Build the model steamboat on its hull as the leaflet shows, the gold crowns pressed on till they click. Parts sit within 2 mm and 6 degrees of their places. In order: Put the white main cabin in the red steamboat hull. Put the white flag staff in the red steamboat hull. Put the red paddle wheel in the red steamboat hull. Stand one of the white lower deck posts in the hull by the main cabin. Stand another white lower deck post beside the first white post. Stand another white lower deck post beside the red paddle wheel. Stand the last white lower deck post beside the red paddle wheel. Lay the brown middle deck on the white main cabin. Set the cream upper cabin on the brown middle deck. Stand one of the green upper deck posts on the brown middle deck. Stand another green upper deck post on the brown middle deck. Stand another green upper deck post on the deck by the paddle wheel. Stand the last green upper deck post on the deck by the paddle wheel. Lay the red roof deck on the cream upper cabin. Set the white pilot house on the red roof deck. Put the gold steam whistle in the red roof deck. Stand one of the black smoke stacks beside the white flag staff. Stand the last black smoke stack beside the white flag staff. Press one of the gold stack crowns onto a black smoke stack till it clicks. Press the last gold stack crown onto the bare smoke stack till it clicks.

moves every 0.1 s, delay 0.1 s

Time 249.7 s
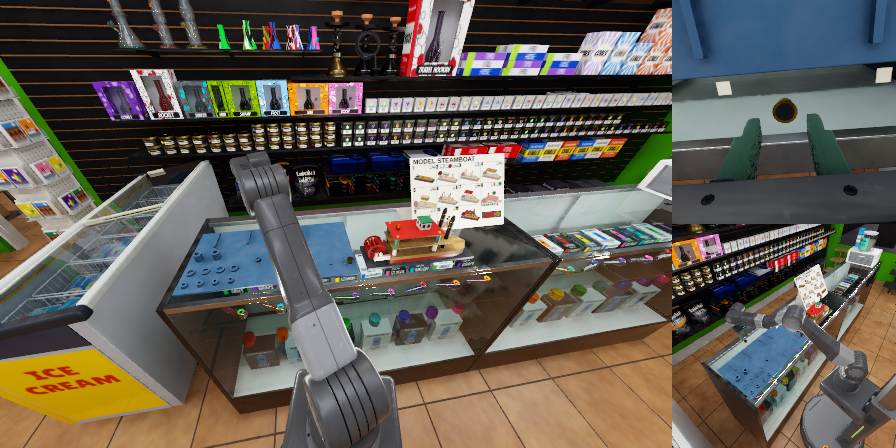C536 R428637451501600500401501485037e458561365 E504536

hold
hold
hold
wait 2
R503498499
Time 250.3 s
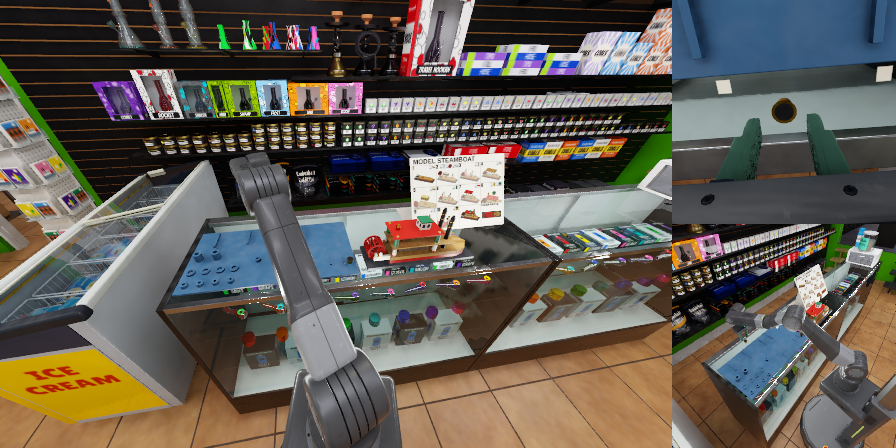C536 R428637452501600500401501485037e458561365 E504536

hold
hold
hold
R500508497
R499517495500500501500
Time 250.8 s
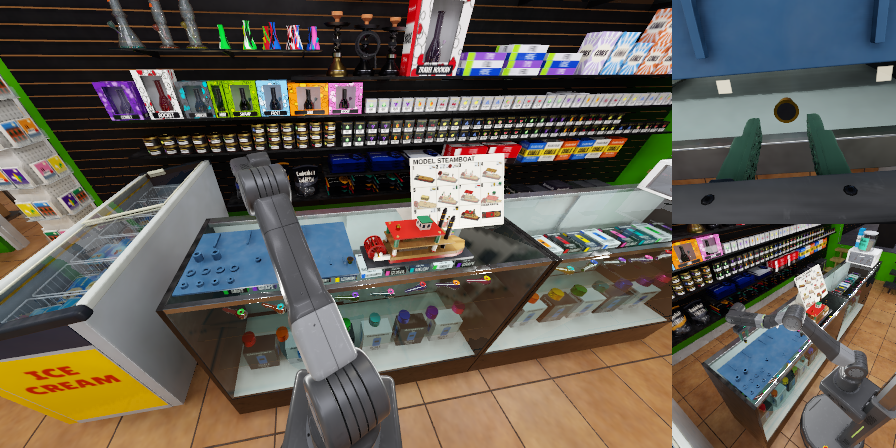C536 R429637452501600500401501485037e458560365 E504536

R499518496
R500513498
R501507499500500500500
hold
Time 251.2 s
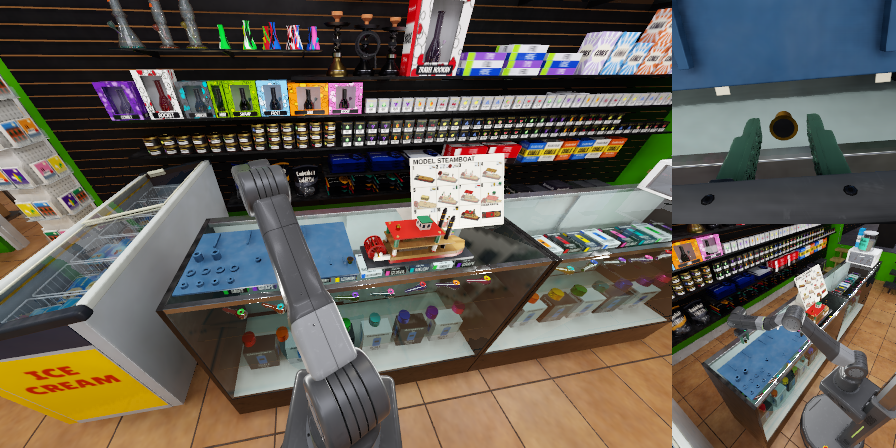C536 R428644451500600500401500485037e458561366 E504536

hold
R501498498500500500475
hold
hold
hold
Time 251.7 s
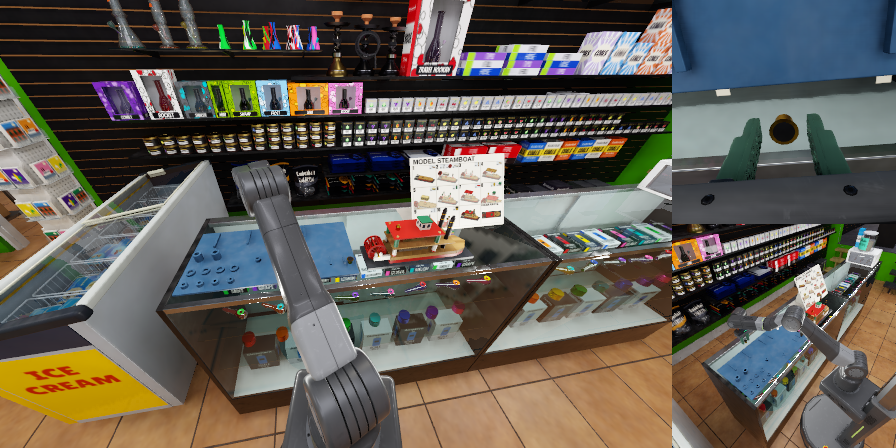C536 R428645450500600500401500485029e457562366 E504536

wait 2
R501498499
R501495499
R501490499
R501487499
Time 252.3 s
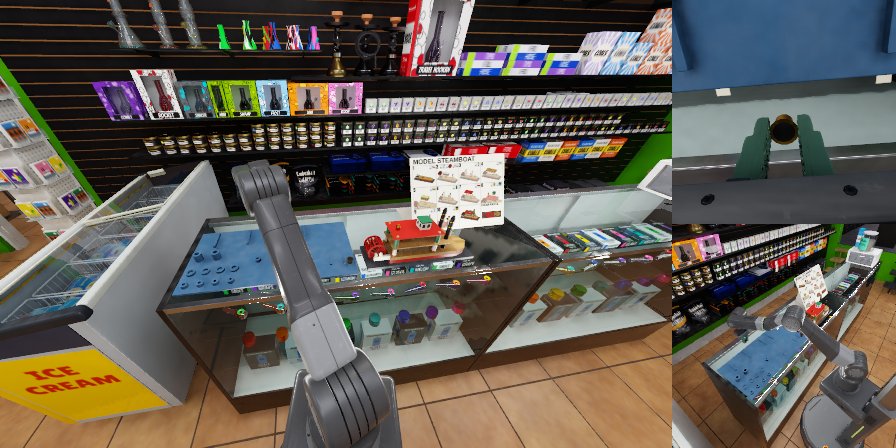C536 R428644450500600500401500485022e457561365 E504536

R500487499
R500492499
R501497499
hold
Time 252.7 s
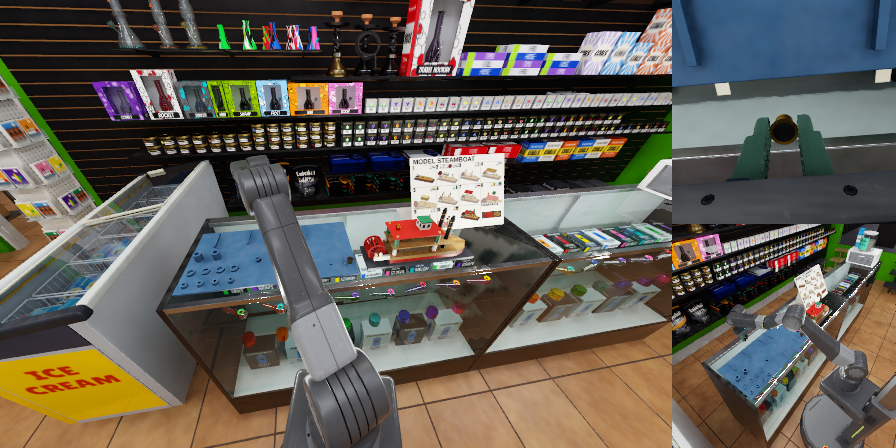C536 R428640450500600500401500485022e458560365 E504536

R501499499
R502497499
R510491497
R520485495
R534482492
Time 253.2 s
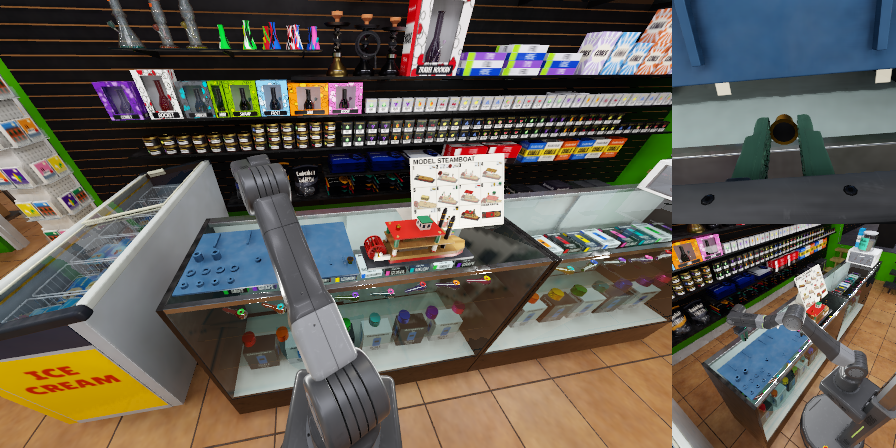C536 R430639450500600500401500485022e459559364 E504536

R545483489
R552484487
R555484487
R556484487
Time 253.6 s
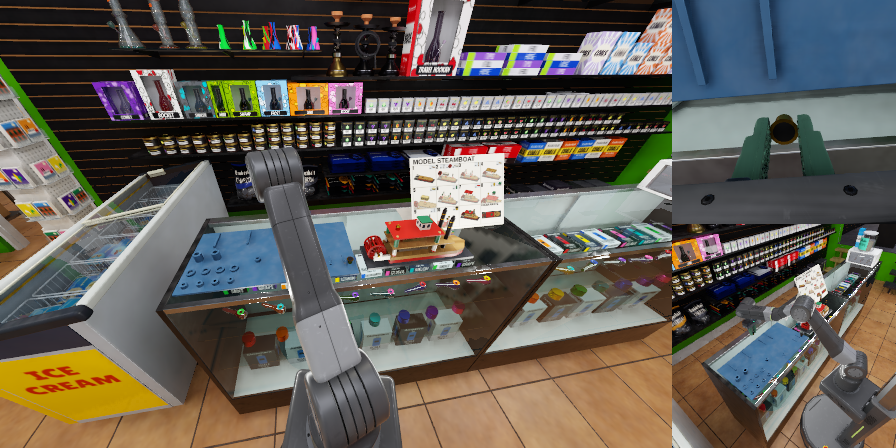C536 R447632446500600500401500485022e469548359 E504536

R555484487
R555484487
R555484487
R556485487
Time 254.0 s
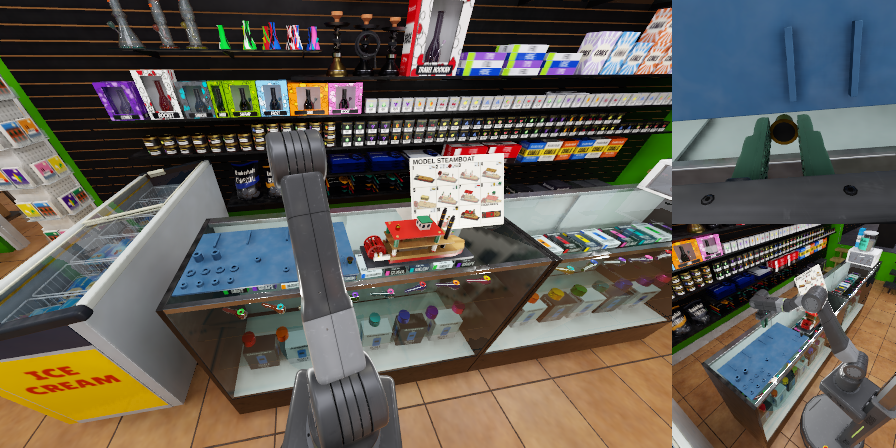C536 R470625441500600500401500485022e481538353 E504536

R556485487
R555485487
R555484487
R555484488
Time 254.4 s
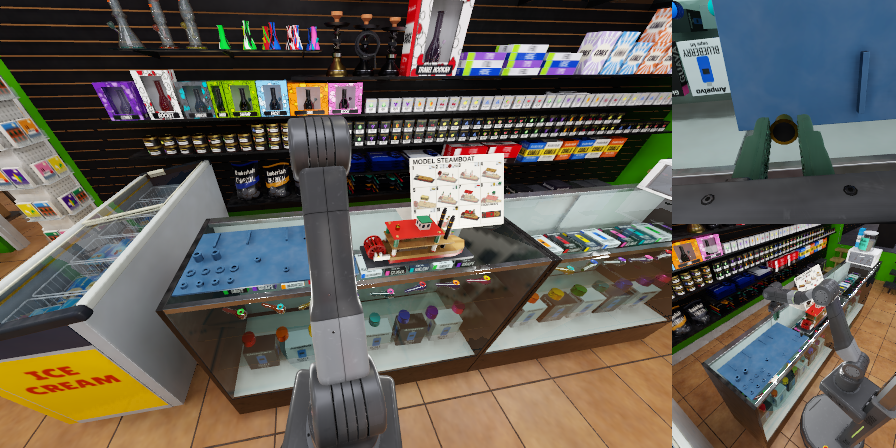C536 R493619436500600500401500485022e491532348 E504536

R555485487
R554485487
R554485487
R555485487
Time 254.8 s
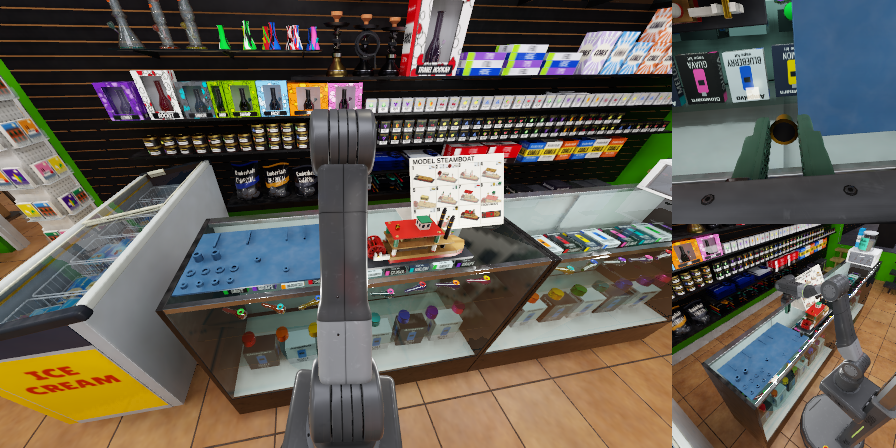C536 R517613431500600500401500485022e501529343 E504536

R555485487
R554485487
R554485487
R554484487
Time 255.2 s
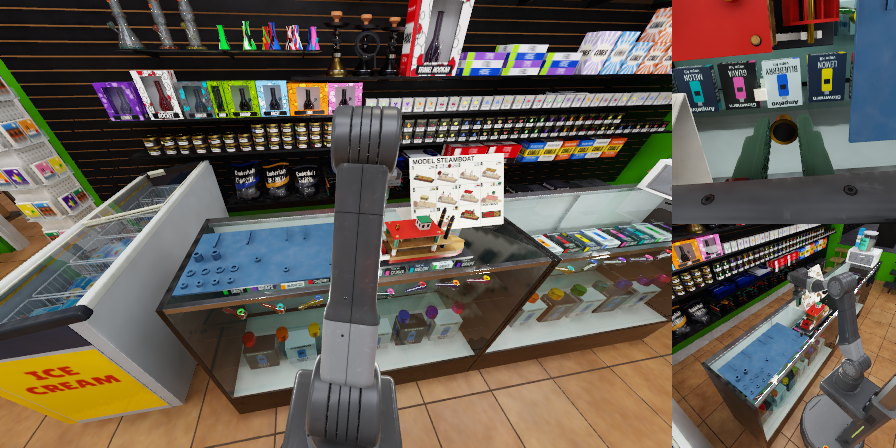C536 R540607426500600500401500485022e510527340 E504536

R554485487499500500500
R554485488
R554485488
R554485487500500499500
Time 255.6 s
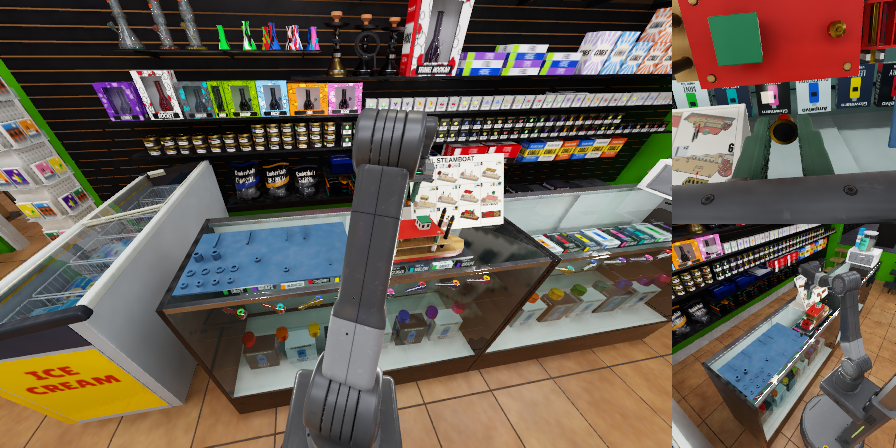C536 R563601421499600499401499485022e519529341 E504536

R551486487
R544490489
R535496491
R522504494
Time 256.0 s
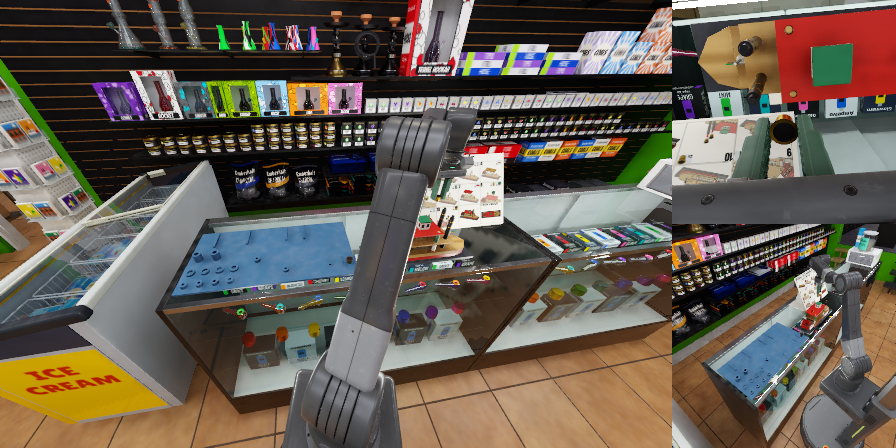C536 R585595416500600499401500485022e529532342 E504536

R510510497
R502508498
hold
hold
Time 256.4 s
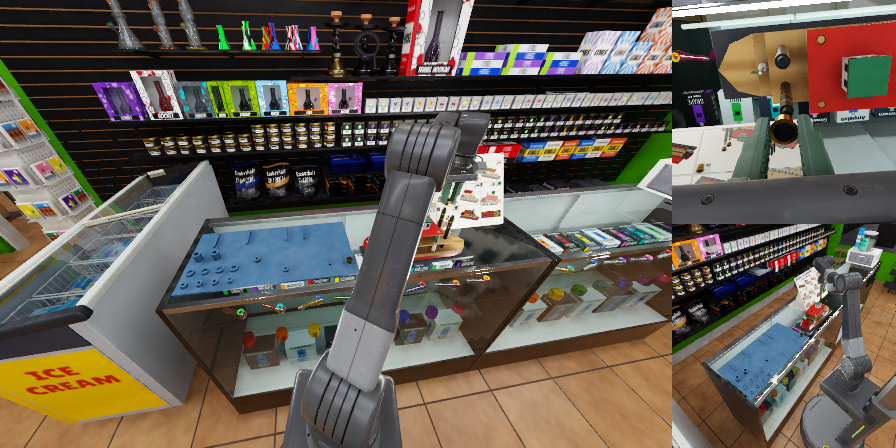C536 R591598414500600499401500485022e532534343 E504536

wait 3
R498499499
R497499500
R497499500
hold
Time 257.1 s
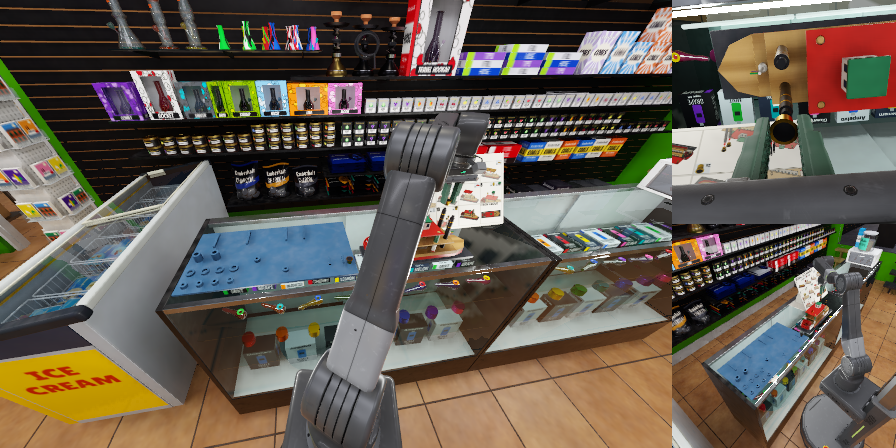C536 R591598414500600499401500485022e532534343 E504536

hold
R498503497
R498507496501500500500
R499507497
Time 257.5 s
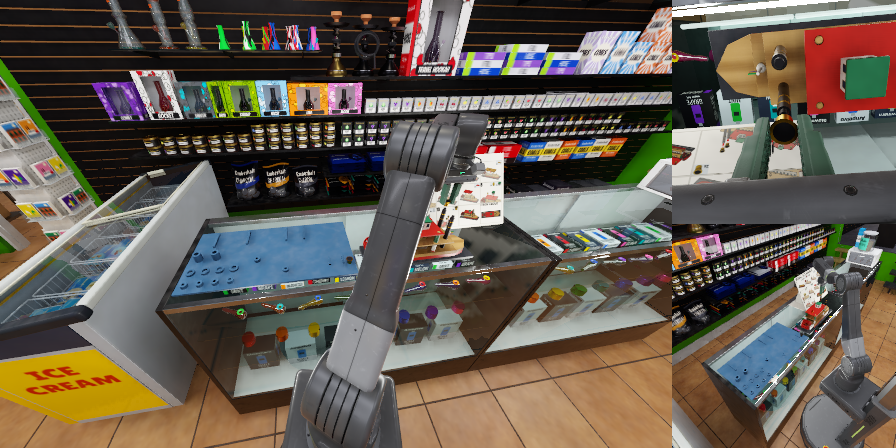C536 R590599414500600499401500485022e532534343 E504536

R499506498
R499508499
R499509499
R499506499
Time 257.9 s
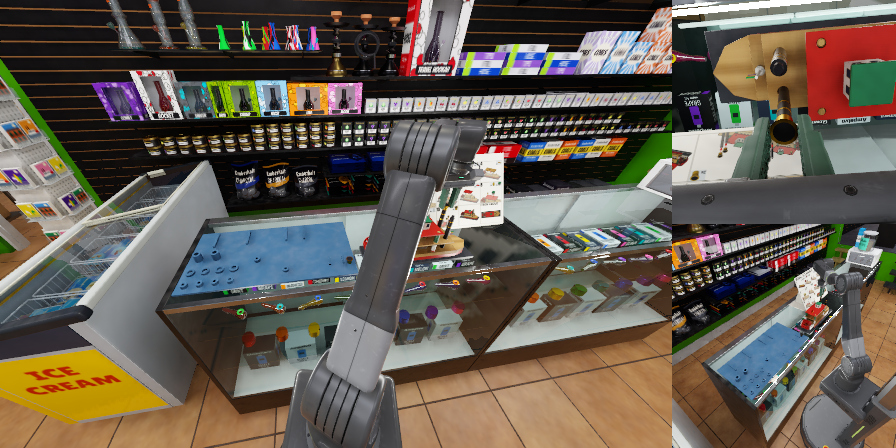C536 R591603414500600500401500485022e532534342 E504536

hold
hold
R498500499
R498498499
R499496499
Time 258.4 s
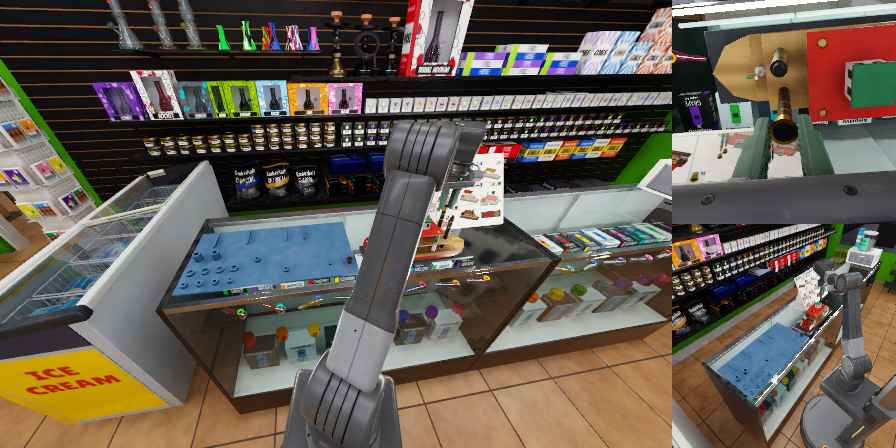C536 R591603414500600500401500485022e532534343 E504536

R499494499
hold
hold
hold
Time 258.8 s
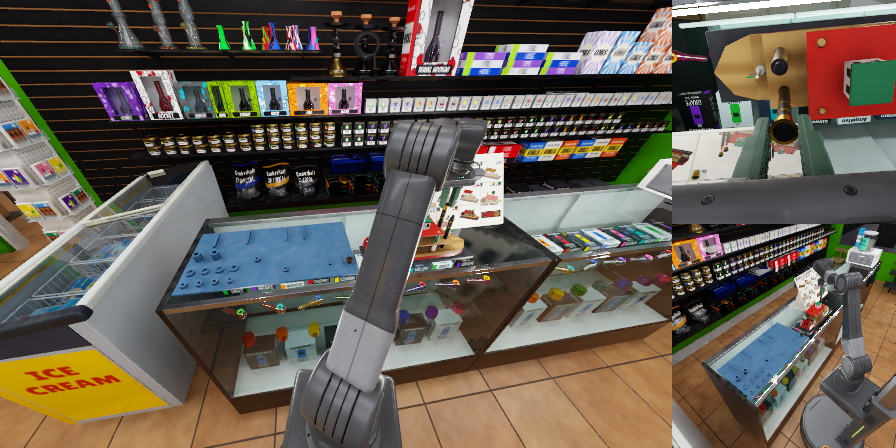C536 R591602414500600500401500485022e532534342 E504536

R498500499
R498502499
R498503499
R499503499
hold
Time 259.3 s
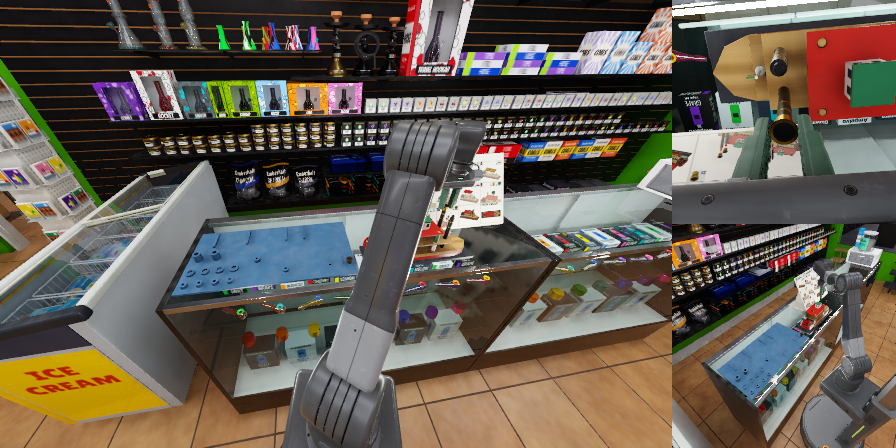C536 R591603414500600500401500485022e532534342 E504536

hold
R498500499500500500514
R498500499500500500510
hold
hold
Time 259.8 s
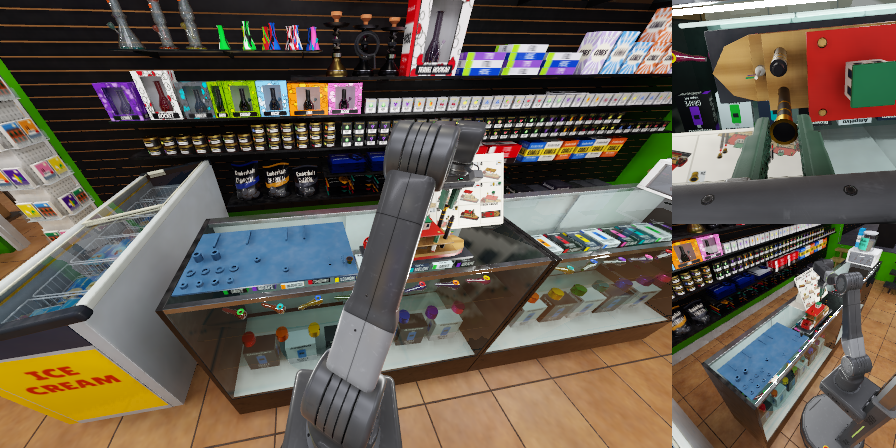C536 R591603414501600500401501485022e532534343 E504536

hold
hold
hold
hold
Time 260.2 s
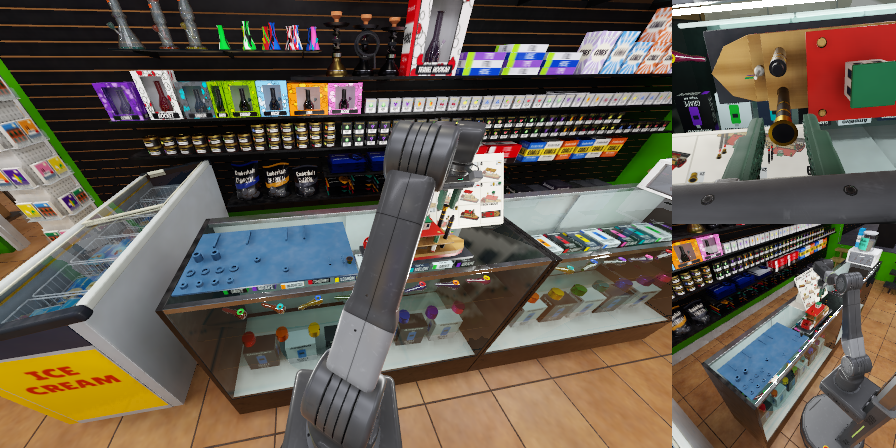C536 R590603414500600500401500485032e532534343 E504536

R497489498
R493480497500499500500
R481480494500493500500
R469489490500487500506
R458498487500483500500
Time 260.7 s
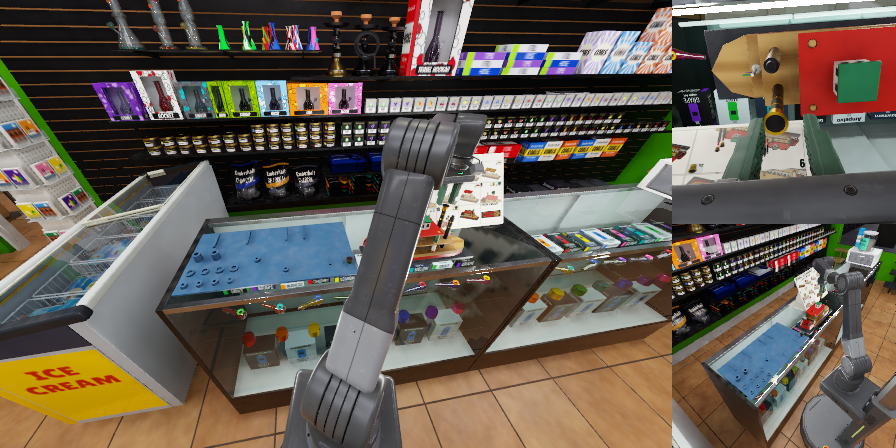C536 R587598413500600500402500481032e529531340 E504536

R453505486500481500500
R451509486500480500500
R451511486500480500500
R451512486500481501500
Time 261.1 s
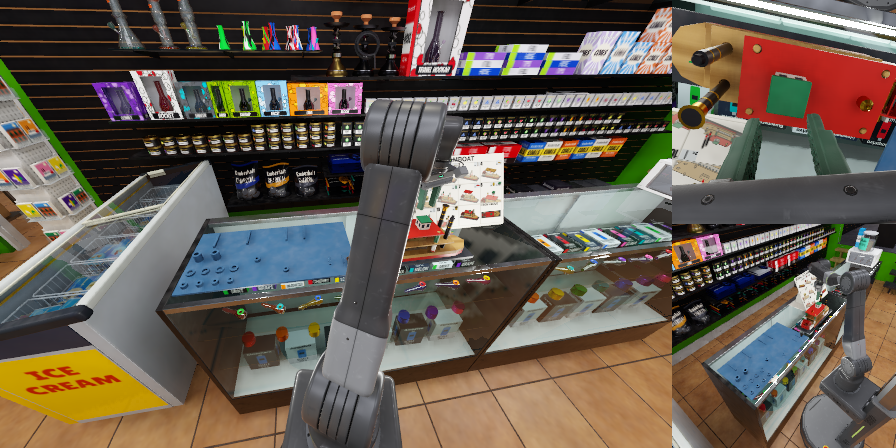C536 R569599408500600500411500455038e519524331 E504536

R451512486500481501500
R452512485500480500500
R452513485500480500500
R453515486500480501500
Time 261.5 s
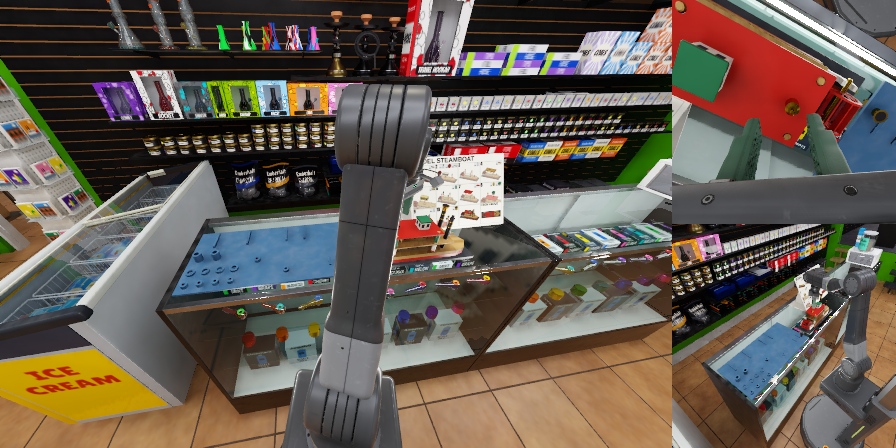C536 R548605402500600500427500431038e510519322 E504536

R453516486500480501500
R454519487500480500500
R456521487500481500500
R460525488500481501500
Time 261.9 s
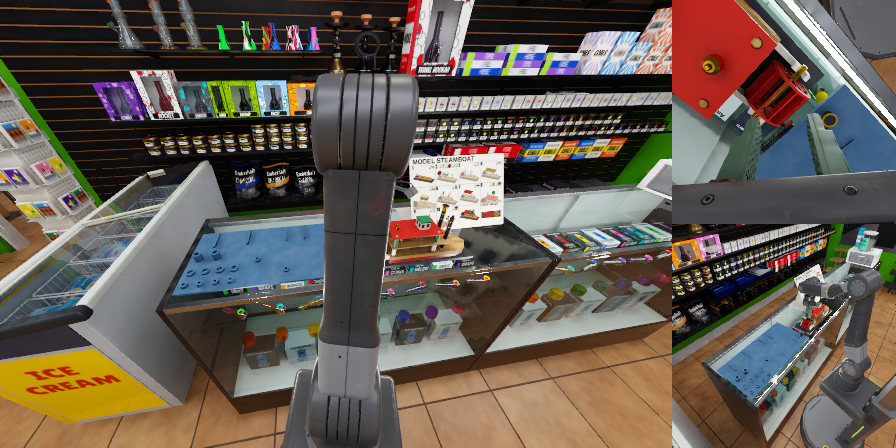C536 R528612397500600500451500413038e504517315 E504536

R464527489500482501500
R471531491500483500500
R479532493500485500500
R488528496500488501500
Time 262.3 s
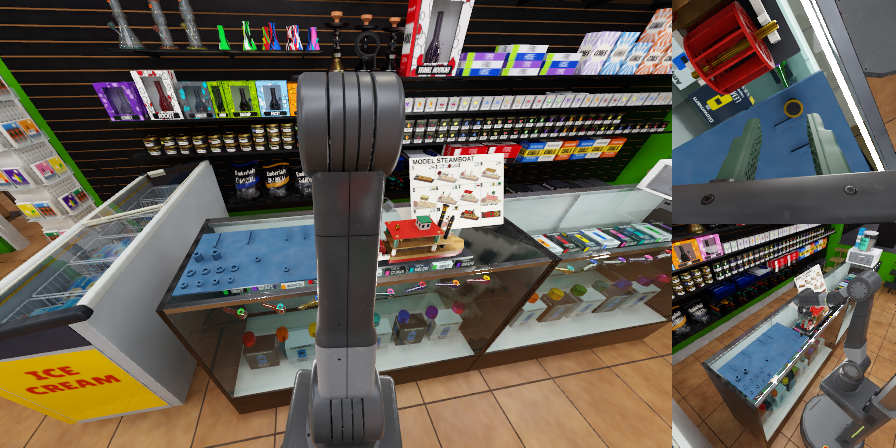C536 R513624393500600500476500403038e500517315 E504536

R495522498500492501500
R499513499500496500500
hold
hold
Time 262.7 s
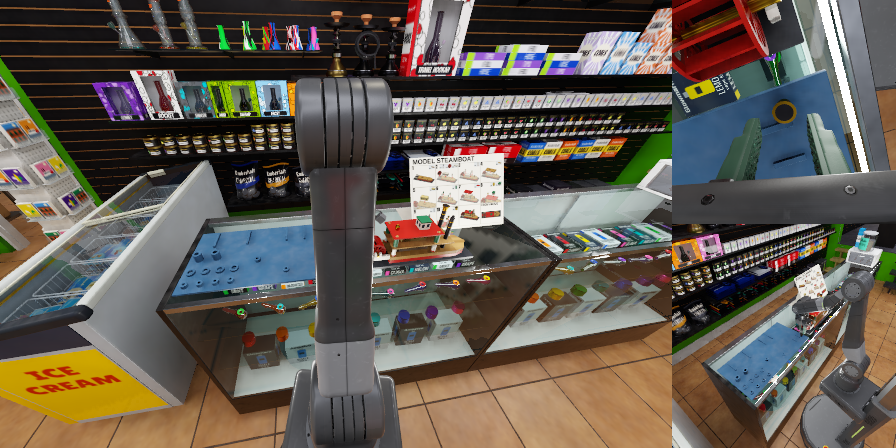C536 R510634392500600499489500401038e499518320 E504536

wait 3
R501500499
R502500499
hold
hold
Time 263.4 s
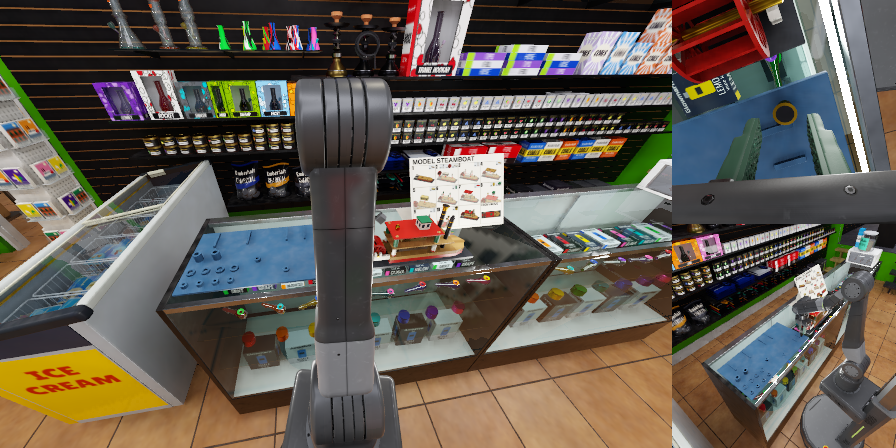C536 R510634392500600500489500401038e499518320 E504536

hold
R499509499501499500500
R498519498
R498521498
R500515500
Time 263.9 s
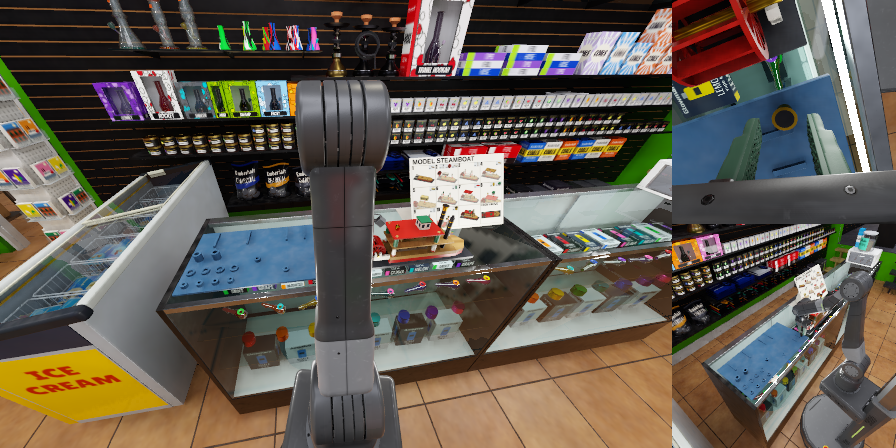C536 R510638391500600500490500401038e499519322 E504536

R500508499
hold
R500500499
R500499500500500500475
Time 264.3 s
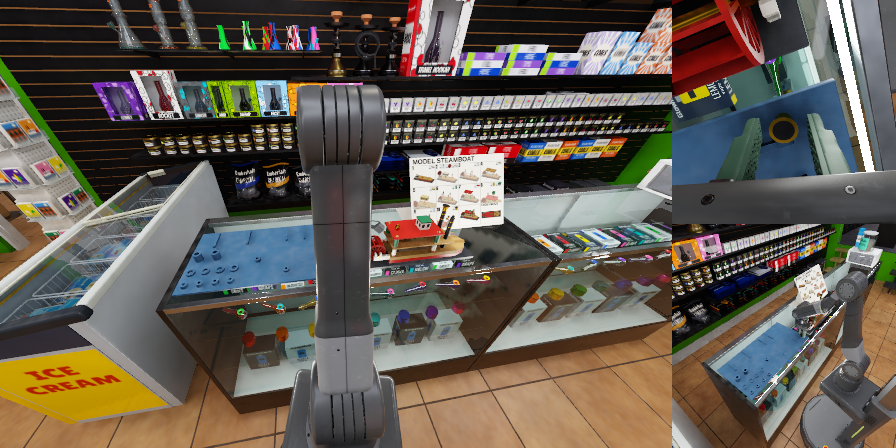C536 R510643391500600500490500401038e498520325 E504536

hold
R500499499
hold
hold
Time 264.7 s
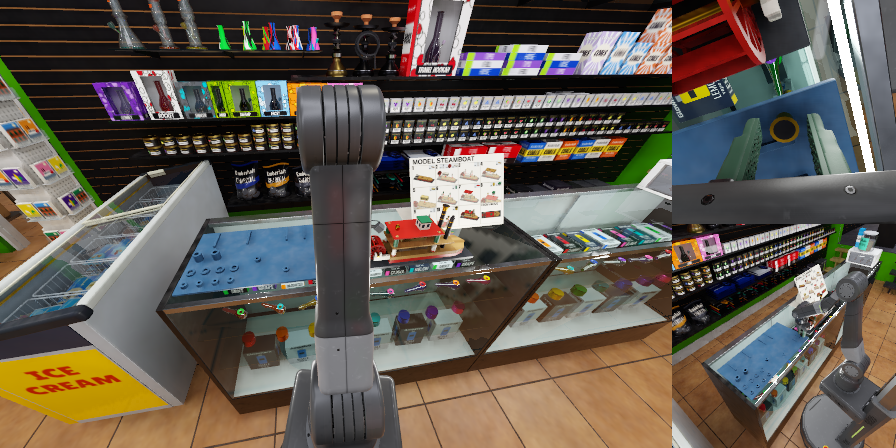C536 R510642391500600500490500401036e498520325 E504536

hold
hold
R500495499
R500491499
R500488499
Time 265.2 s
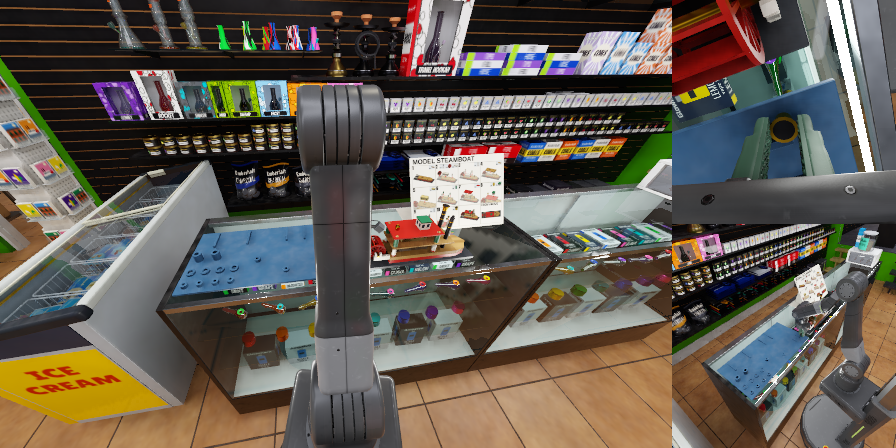C536 R510642391500600500490500401022e498520325 E504536

R500488499
R500492499
hold
hold
